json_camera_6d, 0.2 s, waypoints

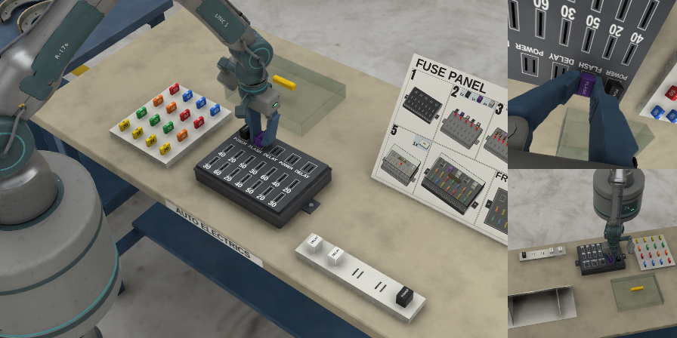R 10 -79 1726, 7 71 70, -76 -42 50, 21. Base. Camera 1221, -8 -71 -70
{"arm": {"position": [0.010, -0.079, 1.726], "rotation": [-0.652, 0.564, -0.507, -0.755, -0.425, 0.499], "gripper": 0.021}, "base": [0.000, 0.000, 0.000]}

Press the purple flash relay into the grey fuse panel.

{"arm": {"position": [0.009, -0.079, 1.726], "rotation": [-0.652, 0.563, -0.508, -0.755, -0.426, 0.498], "gripper": 0.036}, "base": [0.000, 0.000, 0.000]}
